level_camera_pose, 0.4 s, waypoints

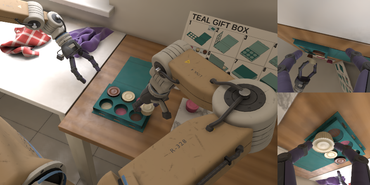R 70 631 478, -11 95 29, -93 0 -38, 44, tips 0 -32 146, 0 29 146. L -149 667 655, 62 63 -47, 37 29 88, 93, tips 0 55 146, 0 -55 147. Base. Camera 710, 5 76 65, 100 -6 0
R518658369489595529407500462044t500500500i500500500 L463667414562563453537529588093t500500500i500500500 B500500500

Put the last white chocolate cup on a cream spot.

R492660377489595529407500462030t500504499i500494499 L463667414562563453537529588094t500501500
